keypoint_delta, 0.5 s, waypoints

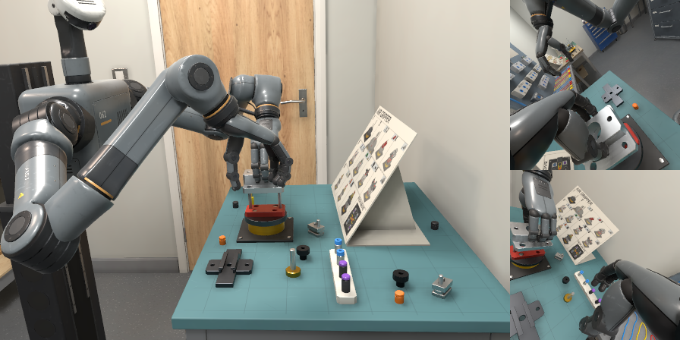R -12 242 759, 0 100 -1, 94 0 34, 59, tips 17 9 124, 27 84 125, 6 84 124, -16 85 121. L 1 308 1018, 1 100 1, 9 -1 100, 46, tips 17 -15 124, 26 -77 125, 6 -77 125, -15 -78 121. Base. Camera 467, -2 28 96, 100 6 0

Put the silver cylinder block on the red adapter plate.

R499500500505499502497499499t500500500i500500500m500500500r500500500 L500510501498501484501501514t503466491i498521495m500512497r500504499 B500500500
